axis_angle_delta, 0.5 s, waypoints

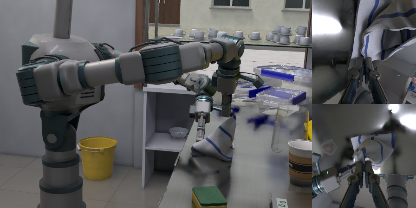R 527 74 147, 0 31 -95, -15 -94 -30, 2. L 443 160 21, 2 -72 -70, 1 -70 72, 2. Base. Camera 565 -1333 501, -18 96 -24, 98 19 3

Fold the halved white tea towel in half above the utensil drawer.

right position: 2.2 1.3 -1.5; rotation: -0.99 0.07 -0.08 2.1; gripper: 0.0
left position: 0.0 0.0 -0.2; gripper: 0.1
base: 0.0 0.0 0.0
